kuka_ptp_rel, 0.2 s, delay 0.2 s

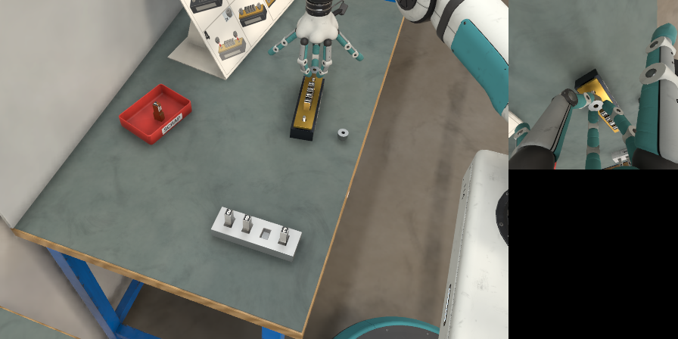R joints 50 79 43 2 67 -153, 505 -518 934, -8 14 -99, -21 97 15, 22, tips 0 -11 146, 110 -36 132, 13 19 150, -14 19 150, -113 -37 129. Torso joints 863. Base. Camera 305 443 1783, 21 -57 -80, -94 -35 0

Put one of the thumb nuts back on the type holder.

PTP_REL {A1 0.20, A2 1.54, A3 -2.94, A4 0.42, A5 2.17, A6 -0.29}
GRIP(7.4)
